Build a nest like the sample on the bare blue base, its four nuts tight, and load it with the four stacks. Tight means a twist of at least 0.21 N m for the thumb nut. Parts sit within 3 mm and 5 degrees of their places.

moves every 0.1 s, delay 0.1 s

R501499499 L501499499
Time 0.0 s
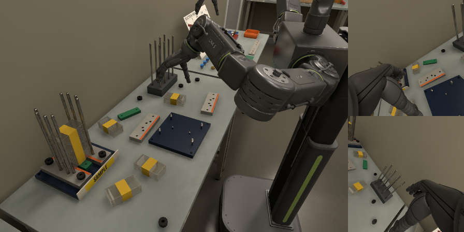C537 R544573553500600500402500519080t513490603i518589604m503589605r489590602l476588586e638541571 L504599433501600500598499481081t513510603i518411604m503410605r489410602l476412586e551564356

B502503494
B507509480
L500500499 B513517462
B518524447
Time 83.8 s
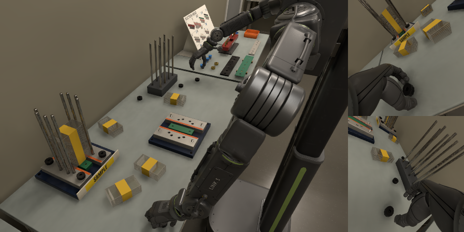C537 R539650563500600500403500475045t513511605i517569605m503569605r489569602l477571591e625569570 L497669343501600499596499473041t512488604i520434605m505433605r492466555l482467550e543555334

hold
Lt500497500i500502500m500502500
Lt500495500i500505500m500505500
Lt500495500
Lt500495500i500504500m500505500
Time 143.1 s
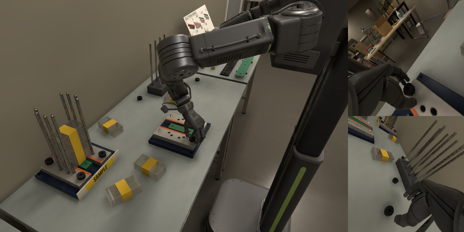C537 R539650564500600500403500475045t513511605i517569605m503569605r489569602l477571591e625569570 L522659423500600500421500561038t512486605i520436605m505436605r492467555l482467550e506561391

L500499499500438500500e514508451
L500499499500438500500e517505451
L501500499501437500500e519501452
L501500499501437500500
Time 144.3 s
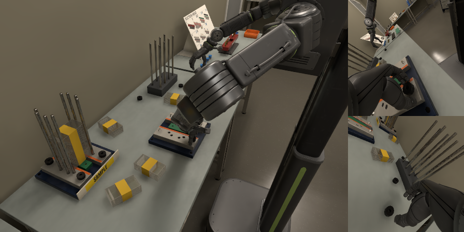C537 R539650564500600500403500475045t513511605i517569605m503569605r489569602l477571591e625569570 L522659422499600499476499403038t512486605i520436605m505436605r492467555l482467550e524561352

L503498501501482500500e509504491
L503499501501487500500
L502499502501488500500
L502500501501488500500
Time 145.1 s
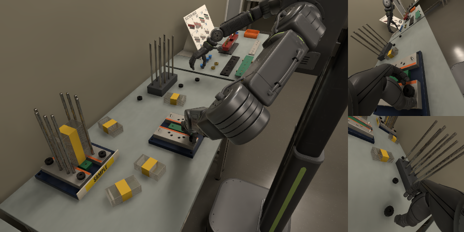C537 R539650564500600500403500475045t513511605i517569605m503569605r489569602l477571591e625569570 L523659423500600500511500401038t512486605i520436605m505436605r492467555l482467550e535569343

L500499498500488501500e544533489
L500500498500486501500e550537493
L500500499500480501500e569551500
L500500498500473501500e589563513
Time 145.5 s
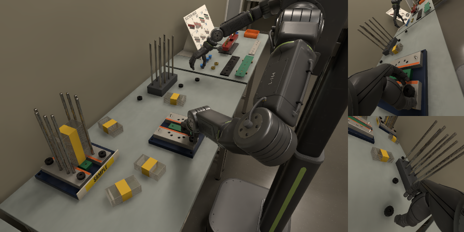C537 R539650564500600500403500475045t513511605i517569605m503569605r489569602l477571591e625569570 L523659423500600500525500403038t512486605i520436605m505436605r492467555l482467550e550580339

L500500496499468501500e601567529
L500500495499466501500e599561547
L501500496499467500500e590553561
L501500498499472500500e570539560
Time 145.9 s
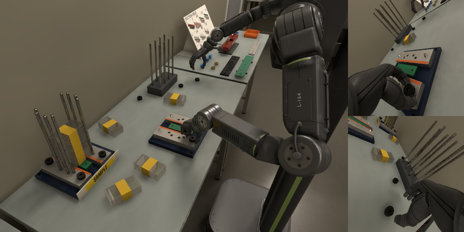C537 R539650563500600500403500475045t513511605i517569605m503569605r489569602l477571591e625569570 L522658423500600500558500418038t512486605i520436605m505436605r492467555l482467550e580601346

L501500500499482500500e542523542
Le518510522
hold
hold
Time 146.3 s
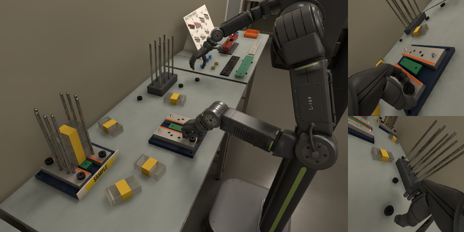C537 R539650564500600500403500475045t513511605i517569605m503569605r489569602l477571591e625569570 L523659422500600499573499432038t512486605i520436605m505436605r492467555l482467550e598610361

hold
L501500500
hold
Lt500494500i500505500m500505500
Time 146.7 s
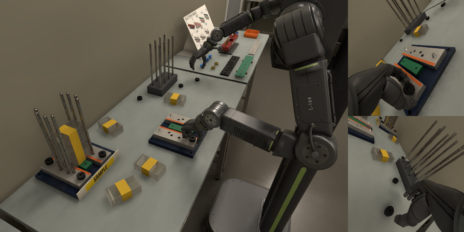C537 R539650564500600500403500475045t513511605i517569605m503569605r489569602l477571591e625569570 L523659422500600499573499432038t512486605i520436605m505436605r492467555l482467550e598610362

hold
Lt500494500i500506500m500506500
Lt500495500i500506500m500506500
Lt500495500i500506500m500506500
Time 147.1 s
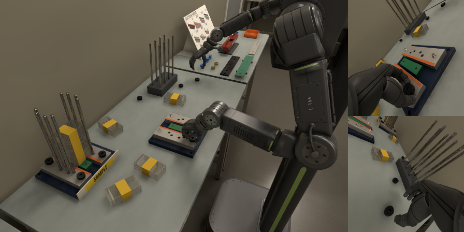C537 R539650564500600500403500475045t513511605i517569605m503569605r489569602l477571591e625569570 L523659423500600499573499432027t512481605i520441606m505441606r492467555l482467550e598610362

Lt500495500i500506500m500506500
Lt501496499i499503499m500502499
Lt501489497i499505498m500505497r500499499l500500499
Lt502482494i498508497m500507496r500500497l500500498
Lt502481494i499509497m500508496
Lt502481494i498510497m499509497r500500498l501500498
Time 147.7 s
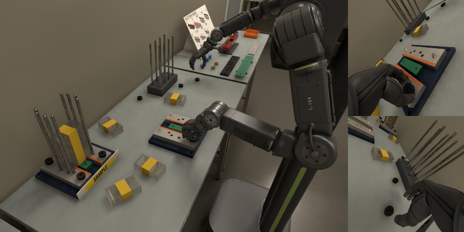C537 R539650564500600500403500475045t513511605i517569605m503569605r489569602l477571591e625569570 L523659423500600499573499432021t512478605i520444605m505444605r492466554l482467549e598610362

Lr500500498l501500498
L500499499500505500500r500500498e497500498
L500499499500514500500r500500498l500500498e490499494
L500500499500528500500e478496486
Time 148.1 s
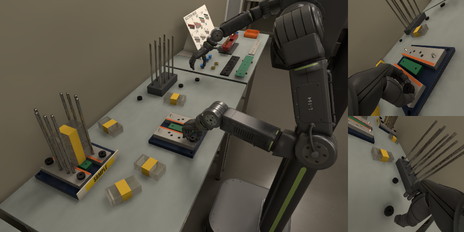C537 R539650564500600500403500475045t513511605i517569605m503569605r489569602l477571591e625569570 L523659423500600499572499431020t512477604i520444605m505445605r492467551l483467546e598610362

L500499499500543500500r500500498l500500498e456488472
L500499499501555500500
L500499499501560500500e423473465
L500499498501562499500e424476479
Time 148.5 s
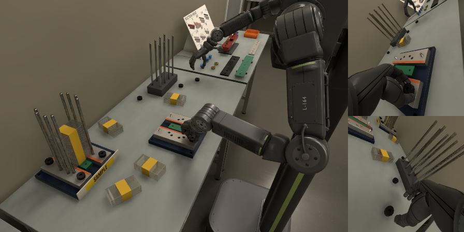C537 R539650564500600500403500475045t513511605i517569605m503569605r489569602l477571591e625569570 L522659423499600499536499407020t513478604i519445605m504445605r492467549l482467544e586607354

L500499499500562499500e429481495
L501499499500563499500e428479504
L501499499501563500500t499482494r500499499l500499499e426475510
L501499499501562499500e428474517
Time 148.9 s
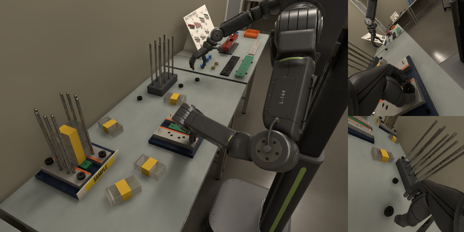C537 R539650564500600500403500475045t513511605i517569605m503569605r489569602l477571591e625569570 L522659423499600500455499411020t514478605i520445605m504446605r492467549l482467544e554597350

L501499499500562499500e434476525
L501499500500562500500e435472532
L501498500500563500500r500499499l500499499e434464538
L501498500500562500500e435457544
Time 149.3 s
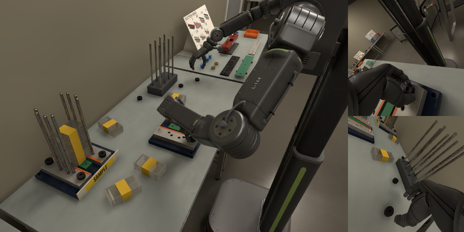C537 R539650563500600500403500475045t513511605i517569605m503569605r489569602l477571591e625569570 L522659423499600501410500456020t513479604i520445605m504447605r492466548l482466543e537591356

L501499499499562500500t498481494i499508498m501505498e441455551
L500498498499562500500e450458555
L500498498499563500500t497481494r499499500e459462557
L500498499499563500500e467465559
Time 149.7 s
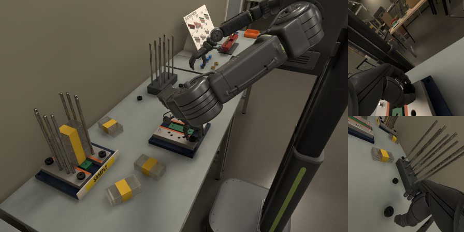C537 R539650563500600500403500475045t513511605i517569605m503569605r489569602l477571591e625569570 L522659423500600502404499528020t514478604i520445605m505447605r492465547l482465542e517577372

L501499499499563501500e473463564
L500499499499558501500e481465562
L500498499499548501500e488470553
L500498499499534500500e494479540
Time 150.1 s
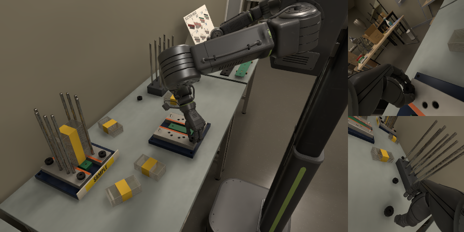C537 R539650564500600500403500475045t513511605i517569605m503569605r489569602l477571591e625569570 L522659423500600502447499585020t512478604i520445605m505445605r491464547l482465542e507564391

L501498499499519500500
Li499509497m500508497
hold
hold
